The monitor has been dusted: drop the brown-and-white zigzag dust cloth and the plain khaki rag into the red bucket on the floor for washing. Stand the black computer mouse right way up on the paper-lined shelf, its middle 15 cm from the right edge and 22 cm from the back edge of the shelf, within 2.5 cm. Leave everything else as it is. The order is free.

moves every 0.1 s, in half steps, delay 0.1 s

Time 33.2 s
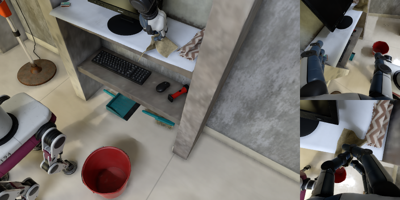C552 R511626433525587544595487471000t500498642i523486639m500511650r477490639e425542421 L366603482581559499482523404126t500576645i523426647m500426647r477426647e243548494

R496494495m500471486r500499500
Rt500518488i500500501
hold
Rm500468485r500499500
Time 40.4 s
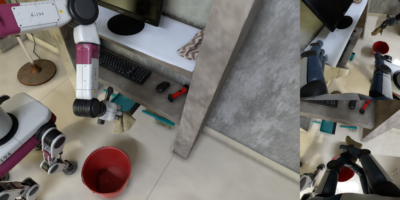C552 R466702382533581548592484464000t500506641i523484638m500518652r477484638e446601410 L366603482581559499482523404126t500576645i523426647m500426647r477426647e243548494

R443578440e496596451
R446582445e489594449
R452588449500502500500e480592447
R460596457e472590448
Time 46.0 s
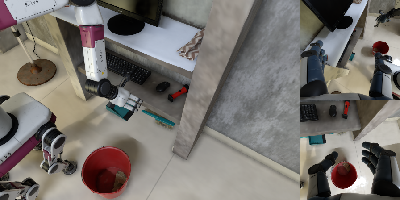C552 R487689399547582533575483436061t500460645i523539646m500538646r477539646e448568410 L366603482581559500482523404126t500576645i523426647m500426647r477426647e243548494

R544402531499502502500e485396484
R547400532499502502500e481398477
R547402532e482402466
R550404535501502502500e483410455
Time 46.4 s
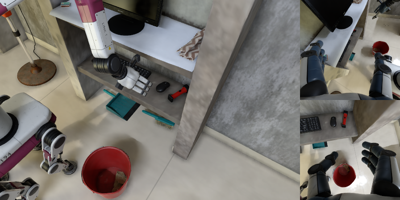C552 R497668406546583532574483435061t500460645i523539646m500538646r477539646e445546405 L366603482581559499482523404126t500576645i523426647m500426647r477426647e243548494

R553408539501502502500
R555412540501502502500
R559416543501502502500
R565424550502502501500
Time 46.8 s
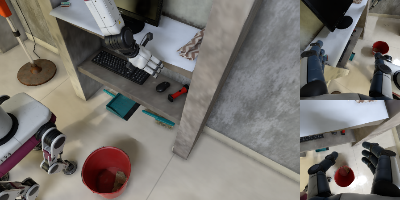C552 R508649414546583532573485434061t500460645i523539646m500538646r477539646e444531391 L366603482581559499482523404126t500576645i523426647m500426647r477426647e243548494

R570434554504502499500
R576452561506502498500
R582470568506502498500
R584488567505504496500
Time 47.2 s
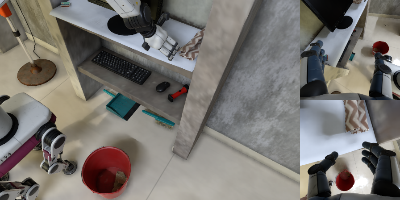C552 R524638427546582534572487432061t500460645i523539646m500539646r477539646e453535372 L366603482581559500483523404126t500576645i523426647m500426647r477426647e243548494

R584502565507502496500
R574514560505500496500
R567522549503502497500
R554526542
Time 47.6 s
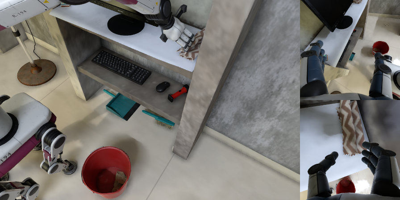C552 R542640441549580535571487430061t500460645i523539646m500539646r477539646e461552373 L366603482580559500483523404126t500576645i523426647m500426647r477426647e243547494

R542528538504500499500
R531526528
R523522520
R510514514
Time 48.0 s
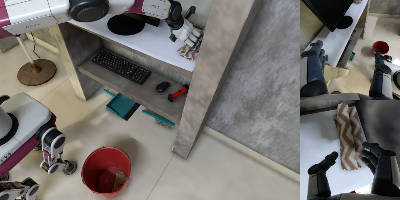C552 R548644445549580536571488430061t500460645i523539646m500539646r477539646e463565379 L366603482580559500483523404126t500576645i523426647m500426647r477426647e243547494

hold
hold
hold
hold
hold
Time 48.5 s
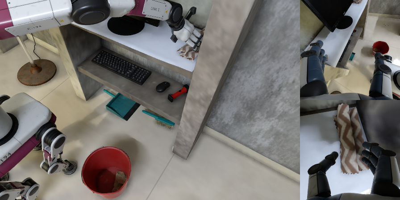C552 R548645446549579536571488430061t500460645i523539646m500539646r477539646e463566379 L366603482581559500483523404126t500576645i523426647m500426647r477426647e243547494

R502502499
R502506501
R502510501
R503508503
R503508503
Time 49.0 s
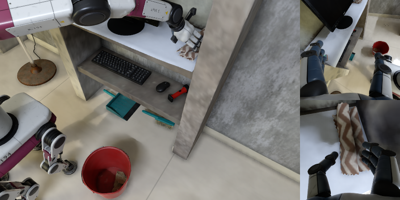C552 R549646446549579536571488430061t500460645i523539646m500539646r477539646e463568380 L366603482580559500482523404126t500576645i523426647m500426647r477426647e243547494

R503510503
R503510503
R503508503
R502508501
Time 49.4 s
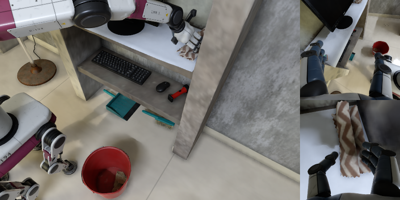C552 R550648447549579536571488430061t500460645i523539646m500539646r477539646e463571381 L366603482581559500482523404126t500576645i523426647m500426647r477426647e243547494

R502508501
R505508503
R505510503
R503510503
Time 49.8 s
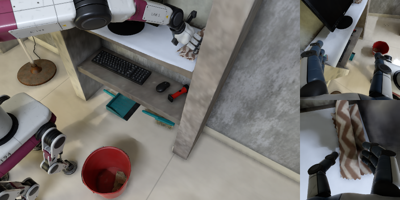C552 R550650447549579536571488430061t500460645i523539646m500539646r477539646e463573383 L366603482581559500482523404126t500576645i523426647m500426647r477426647e243547494

R501510502
R500512500
R500500500
hold
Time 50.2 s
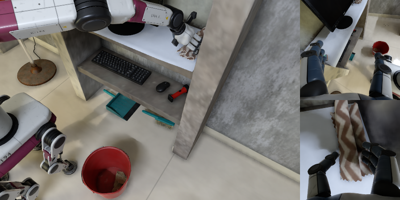C552 R551651448549579536571488430061t500460645i523539646m500539646r477539646e463574383 L366603482581559500483523404126t500576645i523426647m500426647r477426647e243547494

hold
hold
Rr500499501
hold
Rt500503500i500497500m500497500r500497500
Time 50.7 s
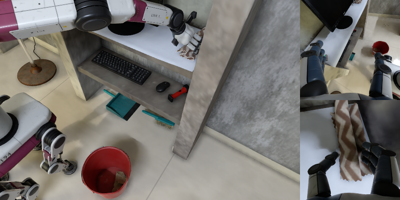C552 R551650448549579536571488430061t500460645i523539646m500538646r477539647e463574383 L366603482581559500482523404126t500576645i523426647m500426647r477426647e243547494

R500502500500500500500t500505500i500495500m500495500r500495500
hold
R500502500t500505500i500495500m500495500r500495500
Rt500505500i500495500m500495500r500495500
Rt500505500m500495500r500495500
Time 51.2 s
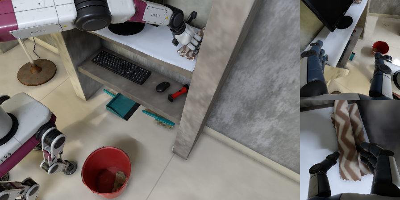C552 R551650448549579536571487430051t500464645i523534646m500533647r477537647e463574383 L366603482581559500482523404126t500576645i523426647m500426647r477426647e243547494

Rt500505500i500496500m500495500r500495500
Rt500505500i500496500m500495500r500495500
Rt500505500i500496500m500495500r500495500
Rt500506500i500496500m500495500r500495500
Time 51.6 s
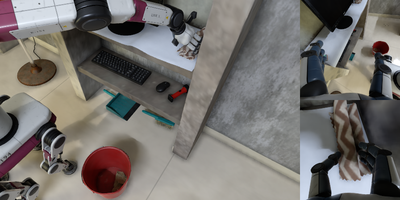C552 R551650447549579536571487430040t500469645i523529646m500528647r477535647e463574383 L366603482581559500482523404126t500576645i523426647m500426647r477426647e243547494

Rt500506500i500496500m500495500r500495500
Rt500506500i500496500m500495500r500494500
Rt500506500i500496500m500495500
Rt500506500i500496501m500495500r500494500
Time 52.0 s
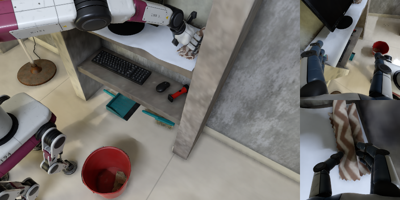C552 R551650447549579536571487430029t500476645i523524646m500522647r477532647e463574383 L366603482581559500482523404126t500576645i523426647m500426647r477426647e243547494

Rt500506500i500496501m500495500r500494500
Rt500506500i500495500m500495500
Rt500506500i500494500m500495500r500494500
Rt500506500i500494500m500495500r500494500
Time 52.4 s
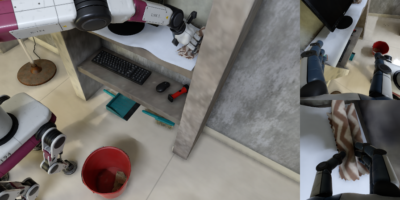C552 R551650447549579536571487430015t500483645i523519647m500516647r477529647e463574383 L366603482581559500482523404126t500576645i523426647m500426647r477426647e243547494

Rt500506500i500495500m500495500
Rt500506500i500494500m500495500r500494500
Rt500506500i500494500m500495500r500493500
Rt500506500i500494500m500495500r500493499
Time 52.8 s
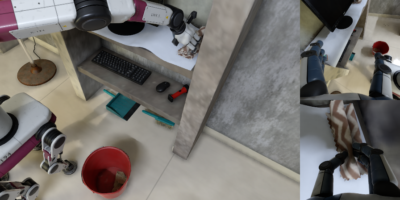C552 R551650447549579536571487430004t500489645i523512647m500510647r477527647e463573383 L366603482581559500482523404126t500576645i523426647m500426647r477426647e243547494

Rt500506500i500494500m500495500r500493499
Rt500507499i500494499m500494499r500493499
Rt500508499i500494500m500493499
Rt500503499i500494500m500497499r500494500
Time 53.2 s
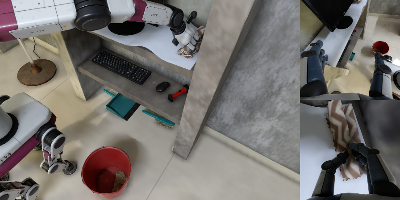C552 R551650447549579536571487430002t500491647i523506647m500510648r477523647e463573383 L366603482581559500482523404126t500576645i523426647m500426647r477426647e243547494

Ri500495500r500494500
Rt500505498i500498500m500495498r500499500
Rt500517492i500495497m500489496r500494498
Rt500528484i500489493m500483492r500487495
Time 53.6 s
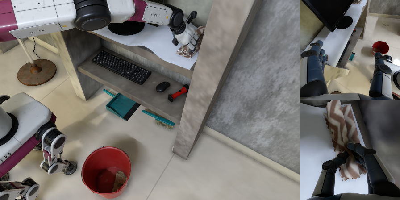C552 R551650447549579536571487430002t500491647i523502647m500510648r477522647e463573383 L366603482581559500482523404126t500576645i523426647m500426647r477426647e243547494

R498504501t500536476i500484491m500477489r500482493
R497494497t500534476i500488493
R495478491r500491497
R489456484t500530478i500498499m500472488
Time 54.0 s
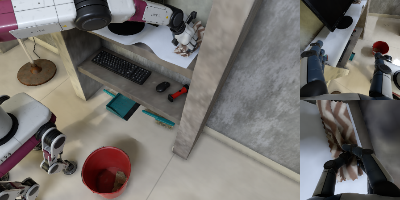C552 R550649447549579536571488430000t500498644i523488639m500516649r477506641e463571382 L366603482580559499482523404126t500576645i523426647m500426647r477426647e243548494

R483442478
R478434467m500469487
R473432456t500524482
R470436455
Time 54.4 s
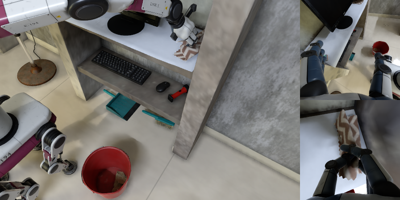C552 R547637441549579536571488430000t500504642i523487638m500519650r477504641e462555373 L366603482581559499482523404126t500576645i523426647m500426647r477426647e243547494

R471446457i500499500m500467486
R474458462e486452452
R480466468r500499500
R488480481
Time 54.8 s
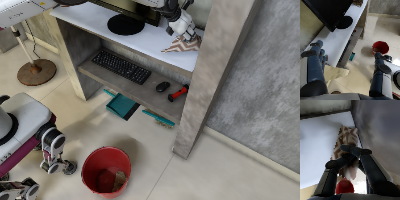C552 R541626432549579536571488430000t500504642i523486639m500519650r477504641e459543363 L366603482581559499482523404126t500576645i523426647m500426647r477426647e243547494

hold
Rm500466486
hold
R499500498
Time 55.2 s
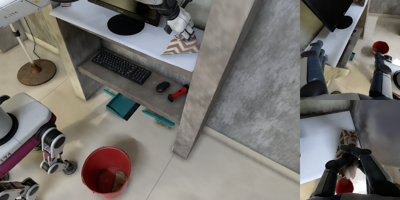C552 R540624431549579536571488430000t500504641i523486638m500519650r477504641e459542362 L366603482581559499482523404126t500576645i523426647m500426647r477426647e243547494

hold
R497500497
R489504484t500522483
R476510469500498500500
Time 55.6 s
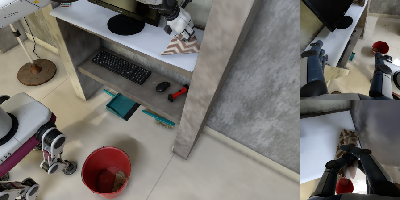C552 R539625430549579536571488430000t500505641i523486638m500520651r477504641e458541361 L366603482581559499482523404126t500576645i523426647m500426647r477426647e243547494

R460520457500496500500r500499500
R451534452499494502500
R440552451497492503500
R434568453497490505500
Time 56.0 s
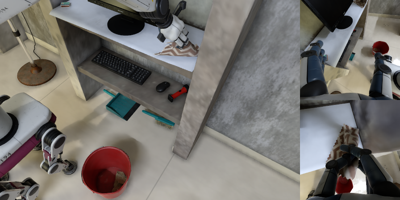C552 R529632420547580537574488433000t500505641i523486638m500520651r477503641e455535357 L366603482581559499482523404126t500576645i523426647m500426647r477426647e243547494

R431576456497488505500
R430582460497488505500e490490559
R431582462497488505500e492500579
R431582462497488503500e499516573
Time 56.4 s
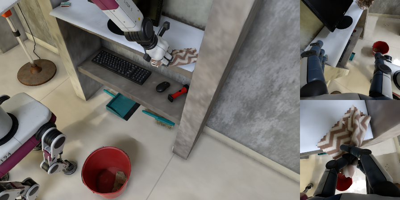C552 R516646412542582540579489439000t500505641i523486638m500520651r477503641e453533369 L366603482580559500482523404126t500576645i523426647m500426647r477426647e243547494

R434584459499488502500e508532556
R435584456499488502500
R435582456499488502500
R435580455498490501500
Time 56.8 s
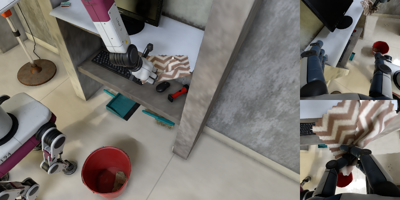C552 R502664403537583542584489446000t500506641i523486638m500520651r477503641e455541379 L366603482580559500483523404126t500576645i523426647m500426647r477426647e243548494

R435580450499490498500
R435580448499492498500i500499500
R434578444501492498500e524580505
R434574444501492496500e524584495
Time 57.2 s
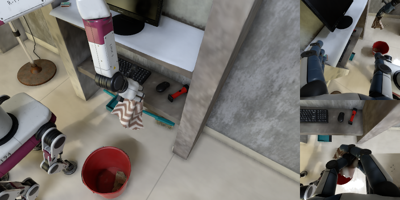C552 R488681393536583544587488452000t500506641i523486639m500520651r477503641e461557381 L366603482580559500482523404126t500576645i523426647m500426647r477426647e243547494

R431572443e522586483
R429570444499496498500e519588478
R427566444499496498500e514590471
R425566445499496498500e509592468
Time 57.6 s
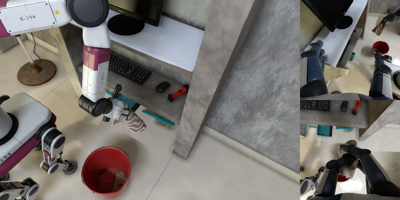C552 R473696381536582545588486456000t500506641i523485638m500520651r477503641e465575377 L366603482580559500482523404126t500576645i523426647m500426647r477426647e243547494

R425564443500496500500e503596468
R425564445
R429568448500498500500
R436568452
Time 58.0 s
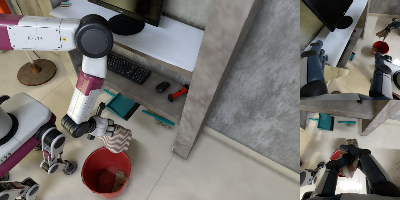C552 R458709369536581546589485457000t500506641i523485638m500520651r477503641e464596370 L366603482580559499482523404126t500576645i523426647m500426647r477426647e243547494

R446566458500498500500
R457564467500498500500
R469560478500498500500
R480552487
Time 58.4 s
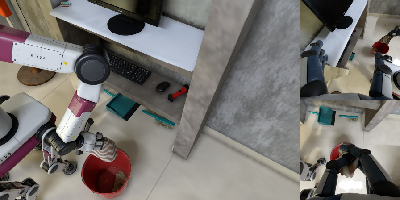C552 R447724361536581547589484458000t500506641i523485638m500520651r477503641e459613365 L366603482580559499482523404126t500576645i523426647m500426647r477426647e243547494

R490542493
R494532495
R498516499
hold
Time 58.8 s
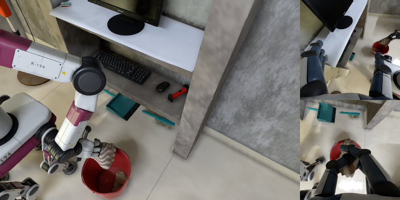C552 R445732359536581547590485459000t500506641i523485638m500520651r477503641e456620365 L366603482580559499482523404126t500576645i523426647m500426647r477426647e243547494

hold
hold
hold
hold
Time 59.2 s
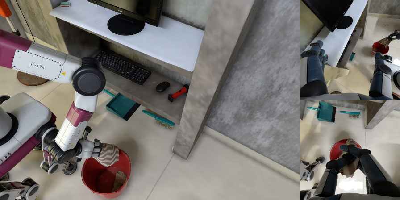C552 R445732359535581547590485459000t500506641i523485638m500520651r477503641e456619365 L366603482581559500482523404126t500576645i523426647m500426647r477426647e243547494

R499504498 L500506500
R499516496e502518501 L501518502e507502502
R496528495498500501500e507534502 L501532502498500501500e510508505
R497540497e511546503 L503544503e509524510
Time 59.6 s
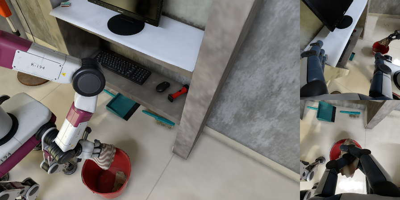C552 R444734359535581546590485459000t500506641i523485638m500520651r477503641e457623365 L366606482580559499482523404126t500576645i523426647m500426647r477426647e244548495

R499548498498500501500e510554505 L503550503499500502500e509536516
R496556495e506562507 L504570505495500504500e516550527
R497550497e508560506 L507580508491500505500e522556533
R497544497e512556507 L508586514490500507500e525562536
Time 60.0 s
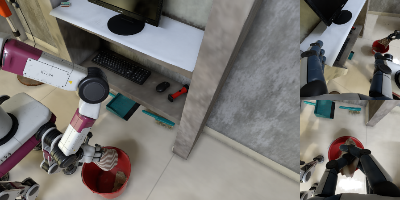C552 R444745358535582545590484459000t500506641i523485638m500520651r477503641e458636366 L367619483579561497482519403126t500576645i523426647m500426647r477426647e248558500

R499544498500500500500e513556509 L508594514488500508500e529568542
R499546498e511556509 L508600512486500508500e529572543
R500540500500500500500e512552511 L507592510488500508500e526568540
R499538498e511552509 L507588508488500508500e526566538
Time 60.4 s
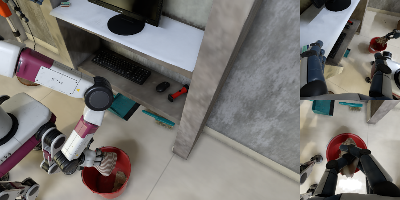C552 R444754357535582545590484459000t500506641i523485638m500520651r477503641e461648368 L368639486575565491481509402126t500576645i523426647m500426647r477426647e253573509

R499538498e513552509 L504584507488500508500e523566537
R500542500e511556509 L504594507486500510500e526572540
R501542502e511556509 L504594505486500510500e526572538
R501540504e511554509 L503592503486500508500e526572538
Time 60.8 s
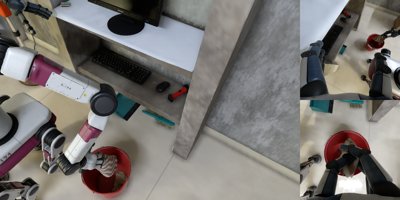C552 R444764357535583545590485459000t500506641i523485638m500520651r477503641e463659370 L369661487570569484481497402126t500576645i523426647m500426647r477426647e259588517

R501538504e511554509 L501586502486500508500e521570536
R503540503502500499500e509556510 L500588500486500508500e520574534
R504542505504500499500e507556508 L499584498488500508500e520572532
R504536507e509550508 L497570497490500507500e514564527
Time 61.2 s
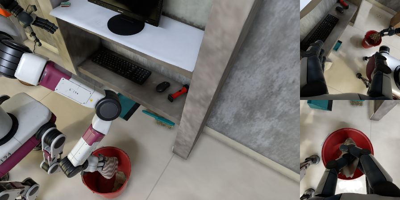C552 R444773358535582546590485459000t500506641i523485638m500520651r477503641e465671372 L369680487566571477482486403126t500576645i523426647m500426647r477426647e263603524

R504524507503500497500e510538507 L497548497493500504500e508550519
R504512507 L499524498497500503500e503526512
R504504505
hold
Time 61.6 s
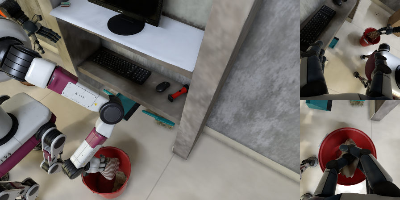C552 R445776360536581547590484458000t500506641i523485638m500520651r477503641e467676374 L369686487564572475482482403126t500576645i523426647m500426647r477426647e264610527

R499502498
hold
hold
hold
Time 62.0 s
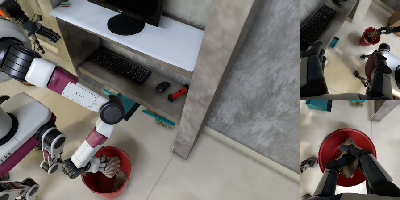C552 R445776360536581547590484458000t500506641i523485638m500520651r477503641e467676374 L369686487564572475482482403126t500576645i523426647m500426647r477426647e264610527

Rt500517487i500504502m500469488r500503501
Rt500491503i500528511m500492497r500522507 L500502500
Rt500448509i500558513m500526500r500542509
Rt500435506i500571506m500544496r500551504
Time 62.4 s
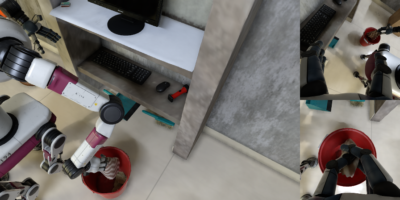C552 R445776360536581547590484458000t500503642i523498645m500520651r477513645e467676374 L369686487564572475482482403126t500576645i523426647m500426647r477426647e264610527

Rt500434501i500553500m500545496r500542500
Rt500457495i500529496r500528497
Rt500478495i500515496m500511497
hold
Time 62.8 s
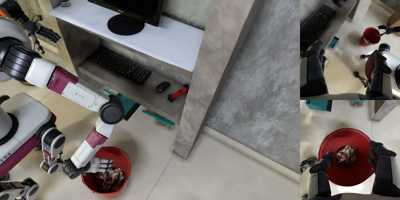C552 R445776360536581547590484458108t500438647i523559649m500564648r477562648e467676374 L369686487564572475482482403126t500576645i523426647m500426647r477426647e264610527

hold
Rt500499499
hold
hold
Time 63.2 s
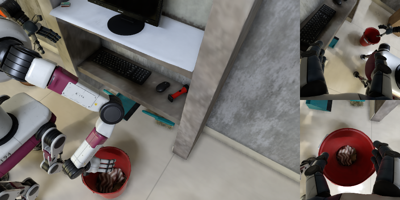C552 R445776359536581547590484458114t500434645i523565647m500565647r477565647e467676374 L369686487564572475482482403126t500576645i523426647m500426647r477426647e264610527

Rt500499500
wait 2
R501480502t500508500i500493500m500494500r500494500
R500458508501502498500t500513500i500488500m500489500r500489500
R505444526502506493500i500488500m500489500r500489500
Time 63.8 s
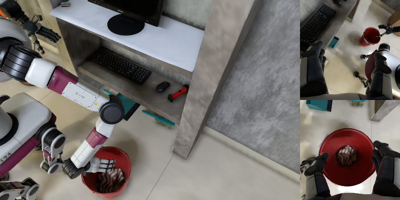C552 R445773360536581547589484458109t500436645i523562647m500562647r477562647e469673373 L369686487564572475482482403126t500576645i523426647m500426647r477426647e264610527

R512442547502510487500t500508500i500495500m500496500r500491500
R518456574504516478500t500505500i500496500m500496500r500496500
R522474598506520471500t500498501i500498500m500498500r500499500
R528490609506522471500t500508501i500491500m500491500r500493500
